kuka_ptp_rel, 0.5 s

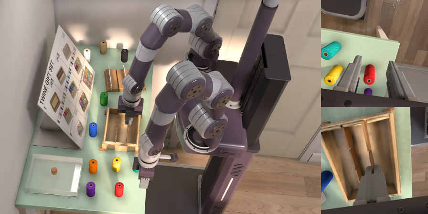R joints -40 30 25 109 -1 16 -50, 323 28 85, 1 0 -100, -100 -1 -1, 2. L joints 33 6 32 132 0 9 -33, 247 312 131, 0 0 -100, 0 100 0, 46. Torso joints 733. Base. Camera 335 1106 1522, -7 -63 -77, -99 -4 13

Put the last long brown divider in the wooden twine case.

R: PTP_REL {A1 -0.09, A2 0.90, A3 0.47, A4 -0.42, A5 -0.05, A6 -0.95, A7 0.14}
R: GRIP(0.2)
